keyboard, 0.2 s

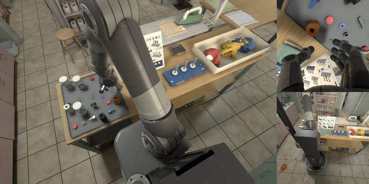R -175 767 482, 7 99 16, -92 0 38, 55, tips 0 -40 176, 30 38 178, 0 38 178, -30 38 178. Base. Head -26 60. Camera 895, 0 87 50, 100 0 0

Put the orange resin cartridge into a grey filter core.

> d3 r5 s12
